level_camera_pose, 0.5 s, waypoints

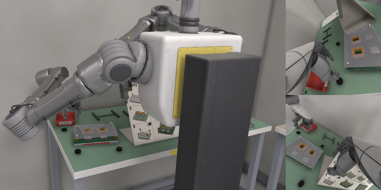R -69 367 1132, -1 100 0, -27 0 96, 29, tips 13 20 134, 16 82 135, 7 47 80, -11 44 71. L -328 501 1223, 0 100 1, -74 1 -68, 28, tips 14 -20 134, 16 -82 136, 7 -47 80, -11 -44 71. Base. Camera 589, 1 30 96, 100 -4 0
R483592533499600500473500596029t500500500i500500500m500500500r500500500 L418625556500600501426501432028t500500500i500500500m500500500r500500500 B500500500

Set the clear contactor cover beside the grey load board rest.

R493568555500600500487500599029t500499500 L448624550502600501410503457029t500501500i500499500m500500499
